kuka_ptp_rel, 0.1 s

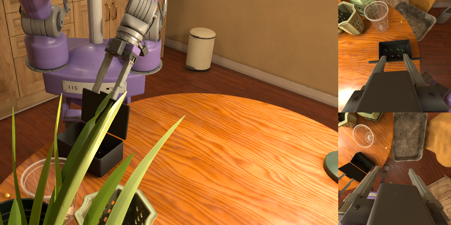R joints 6 26 61 1 81 -7, 529 -236 360, 0 0 -100, 0 -100 0, 80. L joints -7 -17 117 24 50 -42, 363 52 176, 49 -38 -78, -62 -79 0, 49. Torso joints 262. Camera 1129 85 600, -83 15 -53, 13 99 9

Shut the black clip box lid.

L: GRIP(59.7)
